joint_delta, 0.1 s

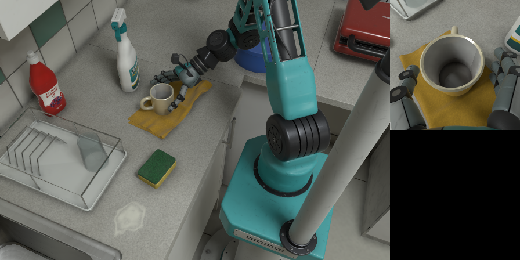R joints 50 40 133 -58 10 2, 422 -84 56, 56 62 -54, 74 -67 0, 98, tips 0 -58 122, 19 56 124, 0 55 123, -19 56 123. Camera 47 579 833, 24 -58 -78, -92 -39 0

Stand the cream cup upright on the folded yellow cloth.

R506495501499507500501t500500500i500500500m500500500r500500500
